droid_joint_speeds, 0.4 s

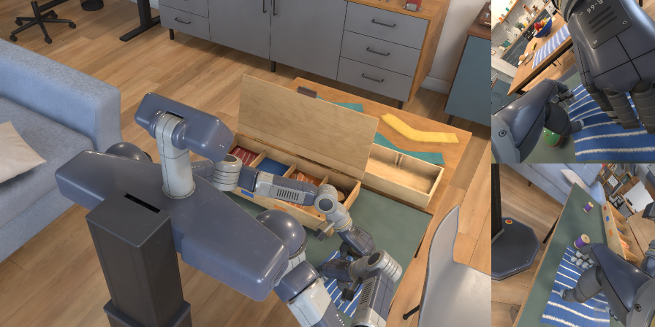R joints 105 65 -104 110 99 -75 -76, 294 -289 27, 0 2 -100, 20 98 2, 64, tips 15 7 125, 21 86 125, 4 86 125, -13 87 122, -28 89 109. L joints -27 70 -79 44 85 -46 -26, 416 -311 29, 0 -5 -100, -3 100 -5, 42, tips 15 -19 125, 21 -75 126, 4 -75 125, -13 -76 122, -28 -77 109. Torso joints 525. Base. Camera -506 -506 1207, 64 40 -66, 53 -85 0

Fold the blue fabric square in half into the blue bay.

[0.01, -0.02, -0.03, -0.01, -0.03, 0.02, -0.02, 0.33, 0.000, 0.000, 0.000, 0.000, 0.000, 0.000, 0.000, 0.000, 0.000, 0.000, 0.000, 0.000, 0.000, 0.000, 0.000, -0.03, -0.02, 0.00, -0.05, 0.00, -0.01, -0.02, 0.44, 0.000, 0.003, 0.000, 0.000, -0.003, 0.000, 0.000, 0.000, 0.000, 0.000, -0.003, 0.000, 0.000, -0.003, 0.000, 0.000, 0.000, 0.000, 0.000]
